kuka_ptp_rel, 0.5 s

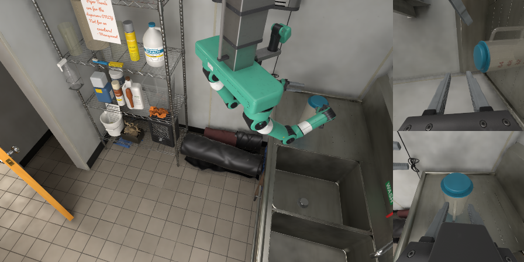R joints 11 41 82 -142 84 139, 584 -163 1142, 63 50 -59, 63 -78 0, 44. L joints -8 21 99 37 -42 58, 563 19 1192, 84 -53 -9, -7 5 -100, 36. Torso joints 398. Base. Camera -601 -763 2222, 29 57 -77, 89 -46 0

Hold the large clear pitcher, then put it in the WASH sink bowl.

R: PTP_REL {A1 0.00, A2 0.10, A3 0.12, A4 -0.02, A5 0.17, A6 0.14}
L: PTP_REL {A1 0.00, A2 0.05, A3 0.12, A4 -0.12, A5 -0.13, A6 0.16}
SET_torso({t1 -44.7})
